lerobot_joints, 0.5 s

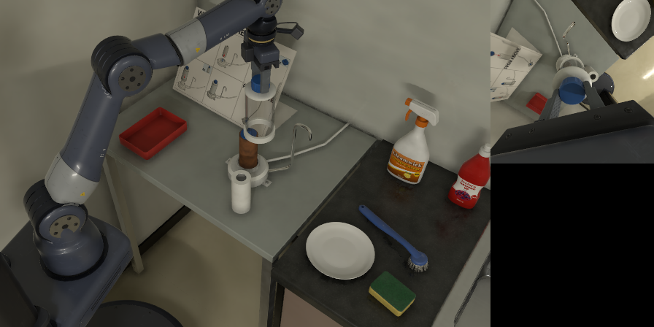R joints 33 41 36 0 102 -167, 523 -301 368, 1 0 -100, -72 -70 -1, 45. Torso joints 533. Camera -407 -650 1109, 64 27 -72, 39 -92 1
{"j1.pos": 33.2, "j2.pos": 40.6, "j3.pos": 36.2, "j4.pos": 0.3, "j5.pos": 102.4, "j6.pos": -167.4, "grip.pos": 41, "t1.pos": 533.2}

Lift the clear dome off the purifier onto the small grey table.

{"j1.pos": 43.6, "j2.pos": 45.1, "j3.pos": 34.2, "j4.pos": 0.2, "j5.pos": 100.1, "j6.pos": -163.3, "grip.pos": 32, "t1.pos": 533.2}
